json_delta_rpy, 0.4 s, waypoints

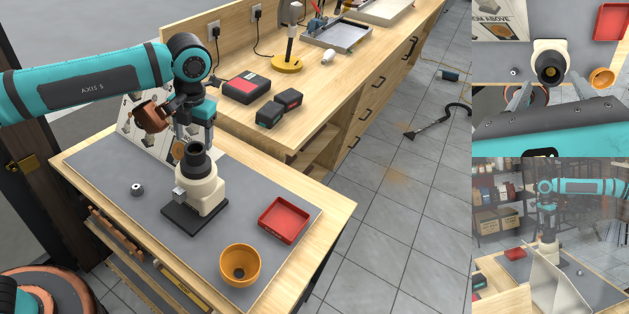R 561 -430 291, 0 0 -100, 3 -100 0, 76. Camera 60 -781 807, 66 30 -69, 45 -89 4

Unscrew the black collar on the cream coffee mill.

{"arm": {"position": {"x": 0.6, "y": -1.0, "z": -47.3}, "rotation": {"roll": 0.1, "pitch": 0.0, "yaw": 0.1}}}
